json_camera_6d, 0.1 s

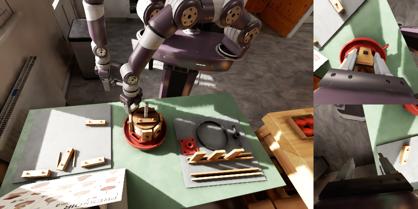R -270 -116 848, -9 60 79, 11 80 -59, 70. L -120 19 753, -8 60 79, 62 -59 52, 50. Base. Camera 760, 9 -60 -80
{"right": {"position": [-0.270, -0.116, 0.848], "rotation": [0.990, -0.035, 0.134, 0.109, 0.797, -0.594], "gripper": 0.070}, "left": {"position": [-0.120, 0.019, 0.753], "rotation": [-0.779, -0.536, 0.327, 0.622, -0.589, 0.516], "gripper": 0.050}, "base": [0.000, 0.000, 0.000]}

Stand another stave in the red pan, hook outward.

{"right": {"position": [-0.270, -0.116, 0.848], "rotation": [0.990, -0.035, 0.134, 0.109, 0.797, -0.594], "gripper": 0.070}, "left": {"position": [-0.120, 0.019, 0.753], "rotation": [-0.779, -0.536, 0.326, 0.622, -0.589, 0.516], "gripper": 0.050}, "base": [0.000, 0.000, 0.000]}
